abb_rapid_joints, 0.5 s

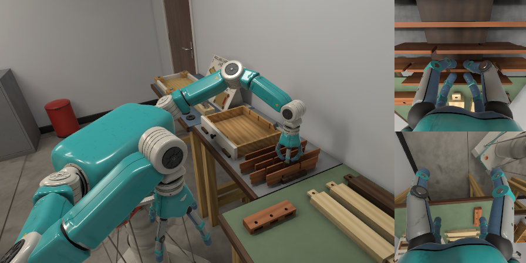R joints 96 64 -50 101 -70 115 155, 428 -247 248, 0 0 -100, 0 100 0, 126, tips 0 -73 123, 72 0 123, 0 72 123, -72 0 123. L joints 113 59 -121 75 -55 69 119, 563 342 67, 0 0 -100, -10 100 0, 23, tips 0 17 123, 19 0 123, 0 -19 123, -19 0 123. Torso joints 330. Base. Camera 680 -535 710, -45 74 -50, 88 47 -10
T_ROB_R: MoveAbsJ [95.8,64.0,-49.7,100.6,-69.9,115.2,154.6], vmax, fine, tool0;
T_ROB_R: g_MoveTo 126.1;
T_ROB_R: Set_thumb [0.0,-72.6,123.2];
T_ROB_R: Set_index [72.4,0.0,123.3];
T_ROB_R: Set_middle [0.0,72.4,123.3];
T_ROB_R: Set_ring [-72.4,0.0,123.3];
T_ROB_L: MoveAbsJ [113.1,59.2,-121.1,75.3,-55.3,68.9,119.3], vmax, fine, tool0;
T_ROB_L: g_MoveTo 23.1;
T_ROB_L: Set_thumb [0.0,17.3,123.5];
T_ROB_L: Set_index [18.6,0.0,123.4];
T_ROB_L: Set_middle [0.0,-19.3,123.2];
T_ROB_L: Set_ring [-18.6,0.0,123.5];
Set_torso [330.3];
Set_base [0.0,0.0,0.0];

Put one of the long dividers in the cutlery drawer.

T_ROB_R: MoveAbsJ [95.8,64.0,-49.7,100.5,-69.9,115.2,154.5], vmax, fine, tool0;
T_ROB_L: MoveAbsJ [111.9,58.9,-121.2,75.6,-55.9,67.2,119.7], vmax, fine, tool0;
T_ROB_L: g_MoveTo 0.0;
T_ROB_L: Set_thumb [0.0,7.3,123.5];
T_ROB_L: Set_index [7.8,0.0,123.7];
T_ROB_L: Set_middle [0.0,-10.0,123.4];
T_ROB_L: Set_ring [-9.5,0.0,123.6];
